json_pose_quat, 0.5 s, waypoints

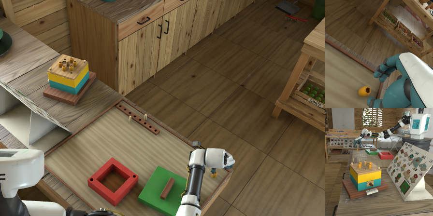R 484 -614 83, 0 0 -100, 77 -64 0, 38, tips 15 20 124, 24 73 125, 7 73 126, -10 41 66, -21 39 59. Base. Camera -333 -266 1288, 69 -6 -72, 1 -100 10
{"arm": {"position": [0.484, -0.614, 0.083], "rotation": [0.000, -0.906, -0.424, -0.001], "gripper": 0.038, "thumb": [0.015, 0.020, 0.124], "index": [0.024, 0.073, 0.125], "middle": [0.007, 0.073, 0.126], "ring": [-0.010, 0.041, 0.066], "little": [-0.021, 0.039, 0.059]}, "base": [0.000, 0.000, 0.000]}

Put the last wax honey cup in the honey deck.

{"arm": {"position": [0.487, -0.614, 0.039], "rotation": [-0.003, -0.908, -0.420, 0.001], "ring": [-0.010, 0.041, 0.065], "little": [-0.022, 0.039, 0.059]}}
